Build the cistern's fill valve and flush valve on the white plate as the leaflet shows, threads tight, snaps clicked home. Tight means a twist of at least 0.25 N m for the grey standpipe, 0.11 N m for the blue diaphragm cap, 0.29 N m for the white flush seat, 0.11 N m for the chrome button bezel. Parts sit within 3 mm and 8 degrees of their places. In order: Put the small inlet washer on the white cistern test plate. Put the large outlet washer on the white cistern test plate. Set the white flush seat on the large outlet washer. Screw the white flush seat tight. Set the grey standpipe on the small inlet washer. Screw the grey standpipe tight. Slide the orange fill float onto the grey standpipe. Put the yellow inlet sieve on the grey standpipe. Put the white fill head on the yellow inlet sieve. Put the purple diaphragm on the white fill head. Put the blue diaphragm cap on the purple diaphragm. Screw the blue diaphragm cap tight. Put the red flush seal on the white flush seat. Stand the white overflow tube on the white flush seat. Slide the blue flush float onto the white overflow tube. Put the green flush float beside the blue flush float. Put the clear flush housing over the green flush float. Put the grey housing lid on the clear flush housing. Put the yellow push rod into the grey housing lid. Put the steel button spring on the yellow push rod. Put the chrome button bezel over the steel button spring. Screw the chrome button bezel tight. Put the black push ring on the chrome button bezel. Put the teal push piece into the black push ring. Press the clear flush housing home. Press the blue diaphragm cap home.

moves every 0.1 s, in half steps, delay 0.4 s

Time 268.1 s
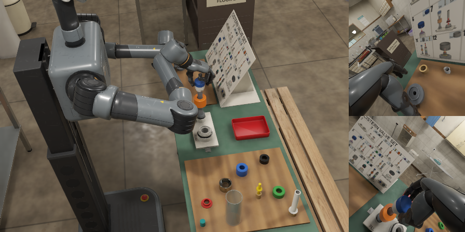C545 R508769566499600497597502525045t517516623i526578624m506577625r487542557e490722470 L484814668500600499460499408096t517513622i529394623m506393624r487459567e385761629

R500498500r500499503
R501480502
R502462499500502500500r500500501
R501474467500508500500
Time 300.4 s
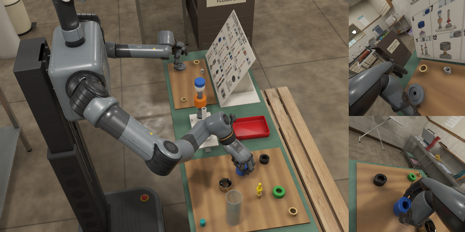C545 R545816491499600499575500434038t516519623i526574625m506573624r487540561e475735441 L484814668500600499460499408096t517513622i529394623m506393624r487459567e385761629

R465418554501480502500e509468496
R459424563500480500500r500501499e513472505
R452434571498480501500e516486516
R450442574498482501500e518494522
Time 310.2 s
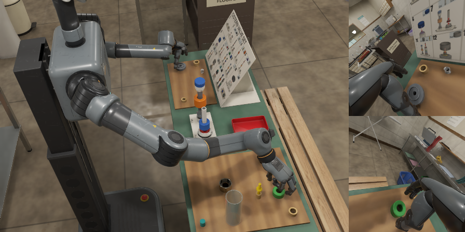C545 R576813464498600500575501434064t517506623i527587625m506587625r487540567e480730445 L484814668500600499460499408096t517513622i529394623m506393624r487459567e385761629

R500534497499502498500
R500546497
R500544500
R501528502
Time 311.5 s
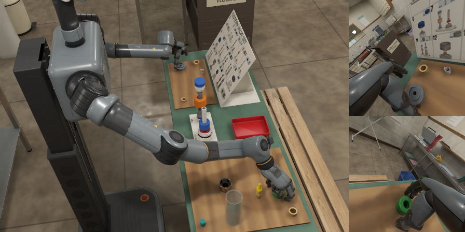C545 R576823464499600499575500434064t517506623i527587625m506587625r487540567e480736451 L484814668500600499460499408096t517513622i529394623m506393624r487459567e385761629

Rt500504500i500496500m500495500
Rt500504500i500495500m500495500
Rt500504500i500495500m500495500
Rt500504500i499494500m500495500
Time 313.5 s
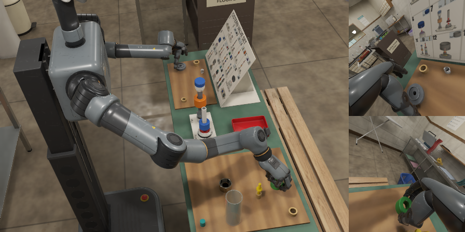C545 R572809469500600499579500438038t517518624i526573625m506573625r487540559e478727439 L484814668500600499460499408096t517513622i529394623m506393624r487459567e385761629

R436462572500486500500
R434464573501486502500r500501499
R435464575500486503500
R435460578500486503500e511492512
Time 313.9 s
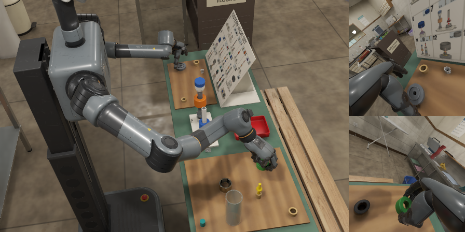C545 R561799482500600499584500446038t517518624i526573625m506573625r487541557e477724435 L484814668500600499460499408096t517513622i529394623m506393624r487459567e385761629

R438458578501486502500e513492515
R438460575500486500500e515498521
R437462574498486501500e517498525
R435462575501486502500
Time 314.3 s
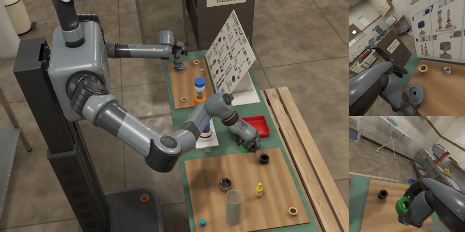C545 R547791498500600499589500455038t517518624i526573624m506572625r486542556e477723434 L484814668500600499460499408096t517513622i529394623m506393624r487459567e385761629

R434464576501486502500
R430462578498486501500
R435464578498486501500e525502553
R440470574501488502500e523500554
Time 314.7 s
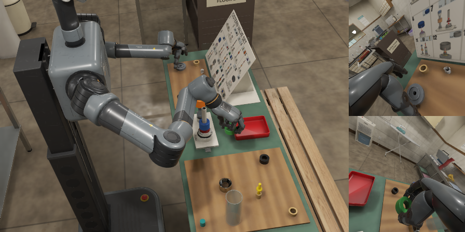C545 R533782514500600499593500464038t517518624i526573624m506572625r486543556e480721438 L484814668500600499460499408096t517513622i529394623m506393624r487459567e385761629

R450484562501488502500
R464502542500490500500
R478512525
hold
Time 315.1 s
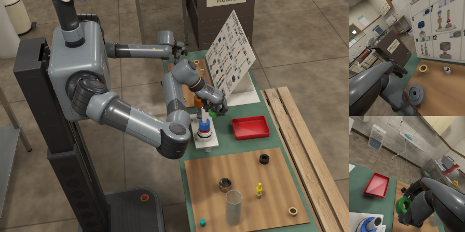C545 R519774531500600499597500474038t517518624i526573624m506572625r486543556e484723448 L484814668500600499460499408096t517513622i529394623m506393624r487459567e385761629

hold
hold
hold
R500512500501498502500
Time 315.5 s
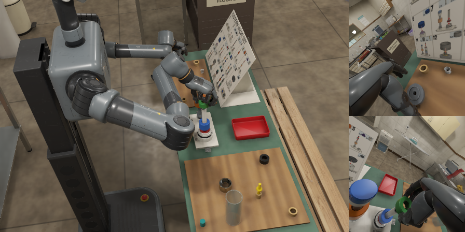C545 R511773541500600499598500480038t517518624i526573624m506572625r486543556e487724456 L484814669500600499460499408096t517513622i529394623m506393624r487459567e385761629

R501524502
R501524502
R501518502
R501518502
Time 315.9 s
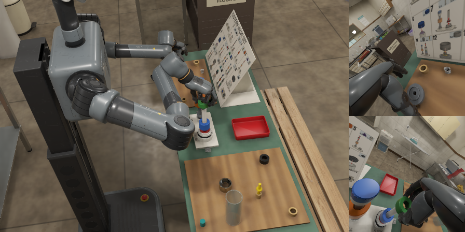C545 R511774542500600499598500480038t517518624i526573624m506572625r486543556e487724456 L484814668500600499460499408096t517513622i529394623m506393624r487459567e385761629

R500516500
hold
hold
hold
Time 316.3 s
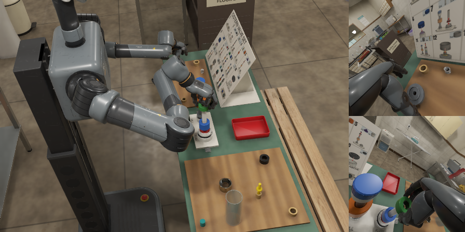C545 R511779542499600499598501481038t517518624i526573624m506572625r486543556e486727456 L484814668500600499460499408096t517513622i529394623m506393624r487459567e385761629

hold
R500510500
R500522500
R500536500e498508504
R500546500e496512505
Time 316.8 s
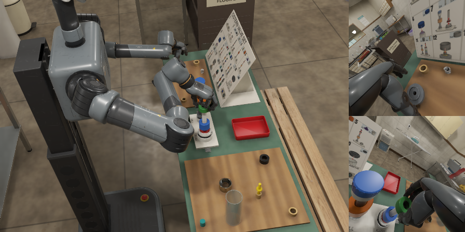C545 R511780542499600499598501481038t517518624i526573624m506572625r486543556e486727456 L484814668500600499460499408096t517513622i529394623m506393624r487459567e385761629

R500550500e493516505
R498550501e493518505
R500540500
R499530498
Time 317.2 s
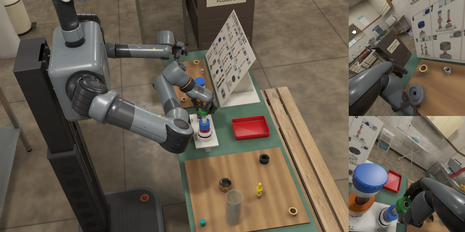C545 R511788542499600499598501481038t517518624i526573624m506572625r486543556e485729456 L484814668500600499460499408096t517513622i529394623m506393624r487459567e385761629

R500520497
R502514499
R500506500
hold
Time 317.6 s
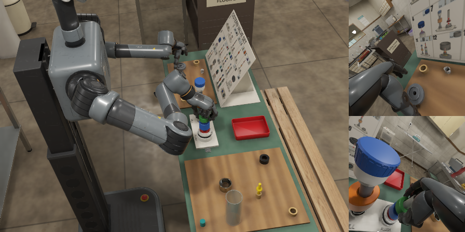C545 R511796542499600499598501481038t517518624i526573624m506572625r486543556e484733457 L484814668500600499460499408096t517513622i529394623m506393624r487459567e385761629

hold
hold
hold
Rt501508499i500496500m500496499
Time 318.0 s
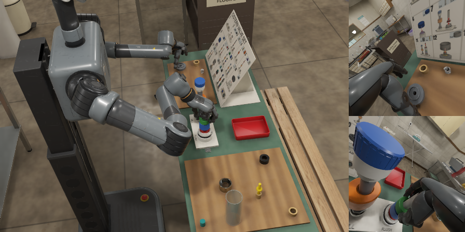C545 R511798542499600499598501481038t517518624i526573624m506572625r486543556e484733457 L484814668500600499460499408096t517513622i529394623m506393624r487459567e385761629

Rt499500500i500499500m500499500
Rt500499500i500501500m500501500
Rt500499500i500502500m500502500
Rt500499500i500503500m500503500
Rt500498500i500503500m500503500
Rt500492500i501508500m500509500r500499504
Rt500488500i501513500m500514500r500499505
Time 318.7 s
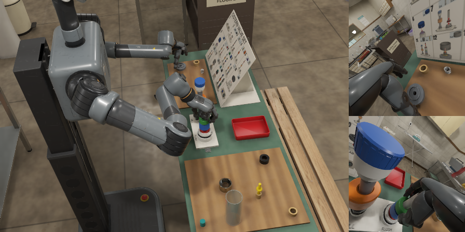C545 R511798542499600499598501481041t516516624i526574625m506573625r486543556e484733457 L484814668500600499460499408096t517513622i529394623m506393624r487459567e385761629

R500500500t500485500i501515500m500517500r500499505
Rr500499506
Rr500499505
Ri500502500r500499504
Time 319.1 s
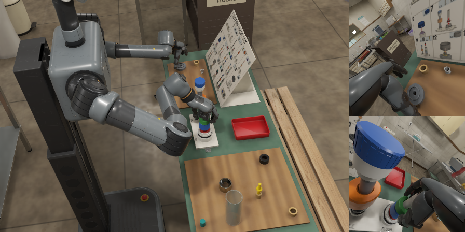C545 R511798542499600499598501481052t516512624i527581625m506580625r487542558e484733457 L484814668500600499460499408096t517513622i529394623m506393624r487459567e385761629

R500490500r500500502
R499470498
R499450498r500500501
R499440498e509474496
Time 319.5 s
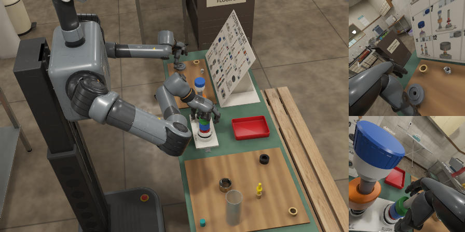C545 R511798542499600499598501481078t516499624i528593625m506594625r487540565e484734457 L484814668500600499460499408096t517513622i529394623m506393624r487459567e385761629

R498436501e510472498
R500434500e510474498
R503442480500504500500e505476482
R509458447500510500500e492478454
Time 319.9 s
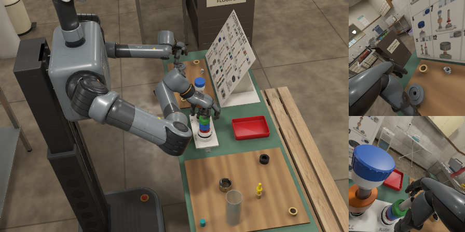C545 R511789542499600500598501481079t516499624i528594625m506594625r487540567e485730456 L484814668500600499460499408096t517513622i529394623m506393624r487459567e385761629

R517476417498514501500e480478433
R522490399498514501500e469478421
R524498395500514500500e460476416
R522502396500514500500e455474419
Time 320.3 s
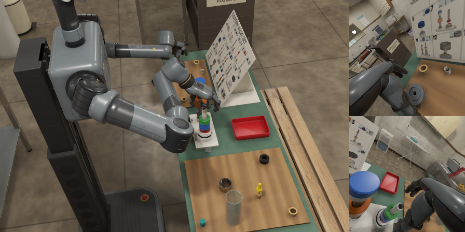C545 R511778539499600500598501479079t516499624i528594625m506594625r487540567e486726454 L484814669500600499460499408096t517513622i529394623m506393624r487459567e385761629

R521504397500516500500e453470426
R521506397498516501500
R521504397498514501500 L498498501
R520502396500514500500
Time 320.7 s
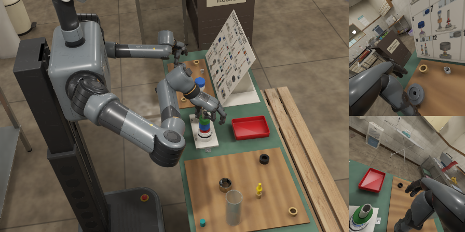C545 R516776515499600500595501468079t516499624i528594625m506594625r487540567e477720434 L484814668500600499460499408096t517513622i529394623m506393624r487459567e385761629

R520500393500516500500 L500500500
R521500395500516500500e445454456
R522502396500516500500e453452465
R522506396499514498500e450458471
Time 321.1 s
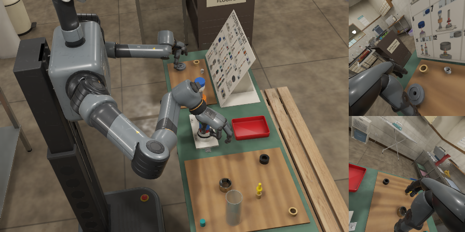C545 R521777492498600500590501457079t516499624i528594625m506594625r487540567e465712419 L484814669500600499460499408096t517513622i529394623m506393624r487459567e385761629

R521506395499514498500e452462477
R520504393500516500500e459458483
R519506399500516500500
R520512403500514500500
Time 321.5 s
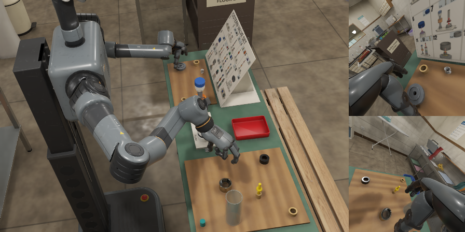C545 R525777472498600500585502448079t516499624i528594625m506594625r487540567e456705413 L484814668500600499460499408096t517513622i529394623m506393624r487459567e385760629

R517522420498512501500
R514526444498510501500
R507524468
R502512489499502498500 L500500500
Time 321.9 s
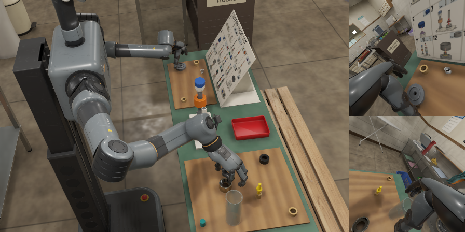C545 R529779450498600500579501439079t516499624i528594625m506594625r487540567e447697409 L484814669500600499460499408096t517513622i529394623m506393624r487459567e385760629

hold
R498500501
hold
R499510498
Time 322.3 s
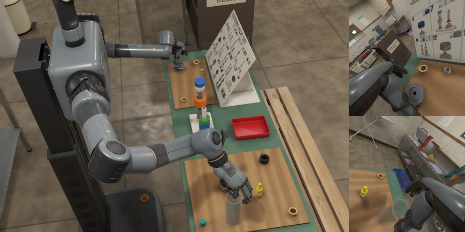C545 R531784439498600500576501435079t516499624i528594625m506594625r487540567e445696408 L484814668500600499460499408096t517513622i529394623m506393624r487459567e385760629

R497526500
R497536500500502500500
R497538500
R499534498
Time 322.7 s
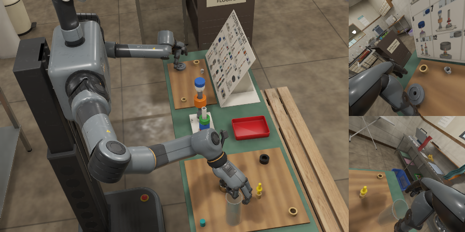C545 R531785439498600500576501435079t516499624i528594625m506594625r487540567e445697408 L484814669500600499460499408096t517513622i529394623m506393624r487459567e385760629

R497526500
R497516500
hold
hold
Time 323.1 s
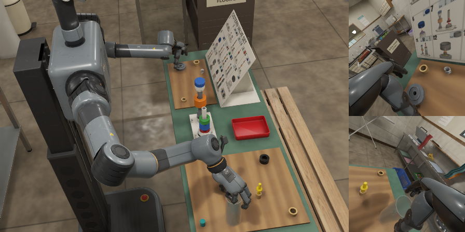C545 R531792439498600500575501434079t516499624i528594625m506594625r487540567e447701408 L484814668500600499460499408096t517513622i529394623m506393624r487459567e385760629

hold
Rt501504500i500496500m500495500 L500522497502500499500t500495501i499509501m500506500
L501544494504500499500t500489502m500512500
Rt500504500i500496500 L499544496i499508501m500512500
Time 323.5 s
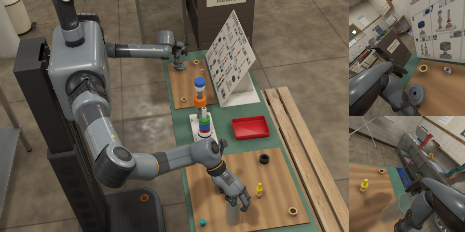C545 R530794439498600500575501434079t516499624i528594625m506594625r487540567e447702408 L484814668500600499460499408096t517513622i529394623m506393624r487459567e385760629

Rt500504500i500496500m500495500 L499532498502500499500t500493500i500505500m500505500
Rt500504500i500496500m500495500 L499518498t500498500i500502500
Rt500504500i500496500m500495500 L500506500t500492501i500506500m500503500r500500499
Rt500504500i500496500m500495500 Lt500499500i500501500m500502500r500501500
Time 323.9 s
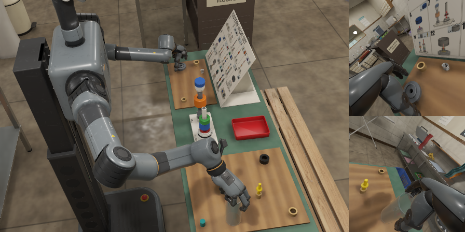C545 R530794439498600500575501434071t517503624i528590625m506590625r487540567e447702408 L484820668500600501460501408084t517504624i528403625m506403624r487459567e386762627

Rt500504500i500496500m500495500
Rt500504500i500495500m500495500 Li500498500r500500501
Rt500504500i500495500m500495500
Rt500504500i500495500m500494500
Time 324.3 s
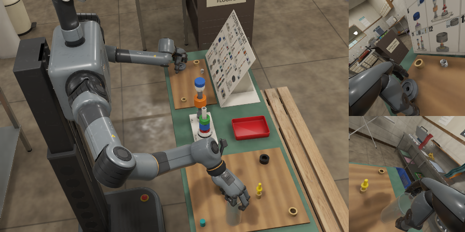C545 R530794439498600500575501434061t517507624i527586625m506584625r487540567e447702408 L484823668501600501461501408074t517498624i528408625m506406624r487460566e386763627

Rt500501500i500499500m500499500
Rt500511500i500496500m500496499r500500499
Rt501521497i499492499m500492497r500500497
Rt502528495i499488498m500488496
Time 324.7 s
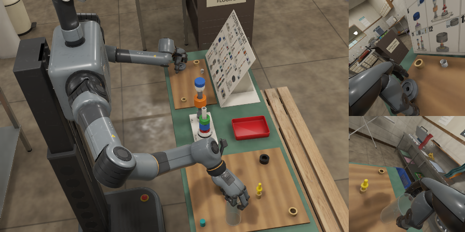C545 R530794439498600500575501434053t517510624i527581625m506579625r487540567e447702408 L484823668501600501461501408077t517500624i528406625m506406624r487460567e386763627

Rt502526495i499487498r500500497
Rt502527495i499484498m500485497r500500497
Rr500500497
R500496500r500500497 Lt500497500i500503500m500503500
R501482502t503527495i499485498r500500497 Lt500495500i500505500m500505500
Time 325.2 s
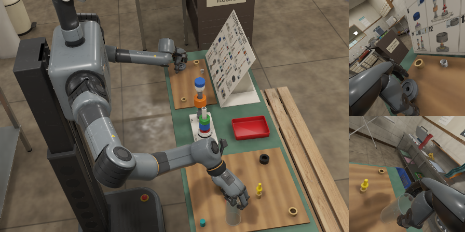C545 R530794439498600500575501434050t517513624i527581625m506579624r487540564e447702408 L484823668501600501461501408077t517500624i528406625m506406624r487460567e386763627

R502466506500498500500 Lt500495500m500505500
R494456523500494500500r500501497 Lt500495500i500505500m500505500
R487450548500490500500 Lt500495500i500505500m500505500
R485450572500488500500 Lt500495500i500505500m500505500
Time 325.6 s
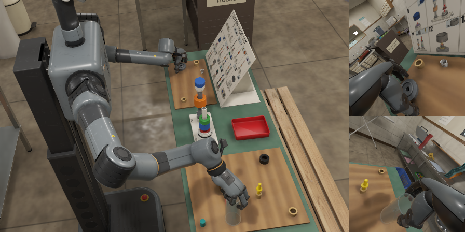C545 R530793439498600500575501434050t516513624i527580625m506578625r487540560e447702408 L484823668501600501461501408073t517498624i528409625m506408624r487460567e386763627

R483452588500488500500r500501499 Lt500495500i500505500m500505500
R483452595500488500500 Lt500495500i500505500m500505500
R480452597500486500500e530506515 Lt500496500i500505500m500505500
R480454597500486500500e537508518 Lt500496500i500505500m500505500e500500503
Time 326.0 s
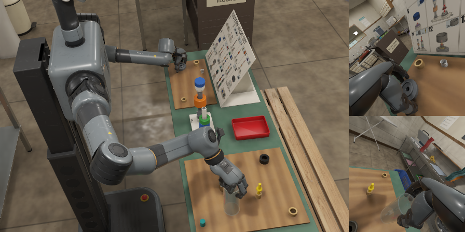C545 R528783448499600500579501439050t516513624i527580625m506578625r487541557e446698408 L484823668501600501461501408061t517492624i527415625m506414624r487460567e386762627

R483454598500486500500 Lt499500500i500501500m500501500
R482456596500486500500 Lt500489499i500504499m500504499r500500498
R479458595500486500500 Lt501477497i499509499m500509498r500500497
R479456595500486500500 Lt503469494i499513498m500513497
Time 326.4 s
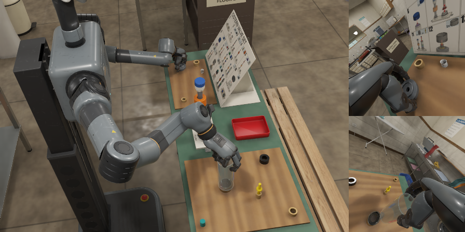C545 R525774467499600499584500446050t516513624i527580625m506578625r487542557e450699410 L484823668501600501461501408053t517489624i527419625m506419624r487460567e386763627

R480456597501486502500e559518546 Lt503472495r500500497
R482456596501486502500e561510552 Lt503471494i499516498m500516497r500500497
R482456593500486500500e560508558 Lm500516496r500500497
R481458591500486500500e557506560 Lr500500497
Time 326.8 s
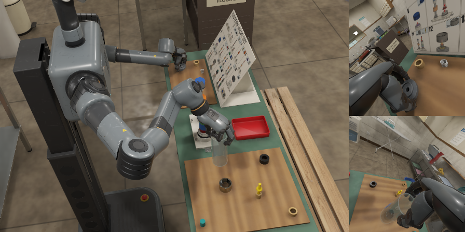C545 R521765487500600499589500455050t516513624i527580625m506578625r487542557e460704415 L484823668501600501461501408050t516486623i527420624m506420624r487460565e386762627

R479458593500486500500
R478460594500486500500 Lt503470493r500500497
R479460595500486500500e550484582
R481462594500486500500e546448580
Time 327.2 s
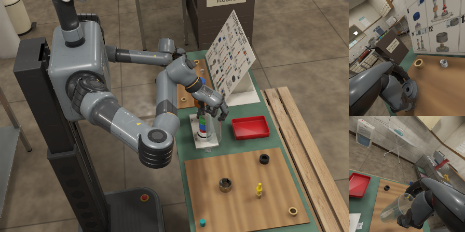C545 R517755508499600499593500464050t516513624i527580625m506578625r487542557e473707426 L484823668501600501461501408049t516486624i526421625m506420625r487460561e386763627

R482468589500488500500t504527495m500486496r500501500e535424574 Lr500499498
R487488568501490502500e520438557
R492506545503492500500
R497508520 Lr500498499
